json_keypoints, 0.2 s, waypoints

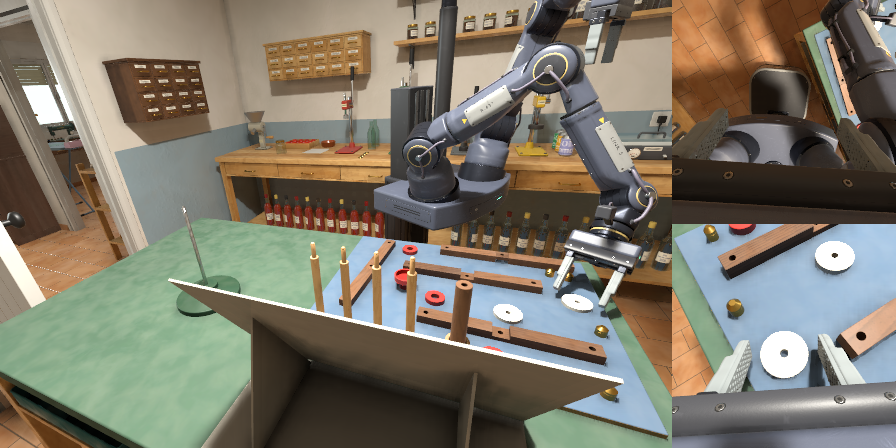R 517 -276 39, 0 -71 -70, -100 -1 1, 66. L 378 -8 469, 0 0 -100, 0 -100 0, 110. Base. Camera 636 -957 459, -74 53 -42, 61 79 -7
{"right": {"points": [517.4, -191.2, 123.6, 560.5, -276.1, 38.8, 474.2, -276.6, 39.3]}, "left": {"points": [378.3, -7.6, 588.8, 378.1, -72.5, 468.7, 378.1, 57.5, 468.8]}, "base": [0.0, 0.0, 0.000]}

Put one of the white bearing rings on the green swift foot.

{"right": {"points": [517.1, -194.9, 114.3, 560.2, -279.4, 29.1, 473.9, -279.7, 29.4]}, "left": {"points": [378.0, -7.9, 588.9, 377.9, -72.9, 468.9, 377.9, 57.1, 468.9]}, "base": [0.2, -0.5, 0.001]}
